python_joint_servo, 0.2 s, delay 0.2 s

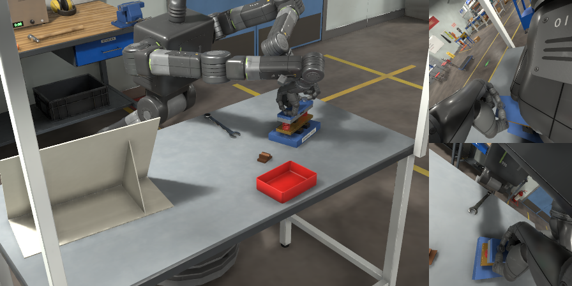R joints 105 0 -95 26 127 -115 -122, 566 -59 101, 0 0 -100, -91 41 0, 6, tips 17 32 107, 18 62 109, 6 44 74, -10 40 66, -21 40 59. L joints 122 16 -110 94 76 -89 113, 561 66 101, 0 0 -100, -82 -58 0, 6, tips 18 -32 107, 18 -62 108, 6 -44 74, -10 -40 66, -21 -39 59. Torso joints 179. Base. Camera 1408 -1533 909, -54 69 -47, 80 60 -4
right.servo_j([1.839, -0.003, -1.657, 0.448, 2.225, -2.012, -2.132])
right.gripper.move(0.006)
right.move_thumb(0.017, 0.032, 0.107)
right.move_index(0.018, 0.062, 0.109)
right.move_middle(0.006, 0.044, 0.074)
right.move_ring(-0.010, 0.040, 0.066)
right.move_little(-0.021, 0.040, 0.059)
left.servo_j([2.132, 0.271, -1.918, 1.647, 1.329, -1.552, 1.966])
left.gripper.move(0.006)
left.move_thumb(0.018, -0.032, 0.107)
left.move_index(0.018, -0.062, 0.108)
left.move_middle(0.006, -0.044, 0.074)
left.move_ring(-0.010, -0.040, 0.066)
left.move_little(-0.021, -0.039, 0.059)
torso.move(0.179)
base.move(0.000, 0.000, 0.000)

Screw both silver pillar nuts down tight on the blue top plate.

right.servo_j([1.866, 0.300, -1.664, 0.927, 2.334, -1.553, -1.501])
right.gripper.move(0.000)
right.move_thumb(0.019, 0.044, 0.099)
right.move_index(0.021, 0.047, 0.100)
right.move_middle(0.006, 0.044, 0.071)
right.move_ring(-0.010, 0.040, 0.063)
right.move_little(-0.021, 0.040, 0.057)
left.servo_j([2.123, 0.458, -1.902, 1.790, 1.222, -1.224, 1.465])
left.gripper.move(0.000)
left.move_thumb(0.019, -0.042, 0.101)
left.move_index(0.021, -0.049, 0.101)
left.move_middle(0.006, -0.044, 0.071)
left.move_ring(-0.010, -0.040, 0.063)
left.move_little(-0.021, -0.039, 0.056)
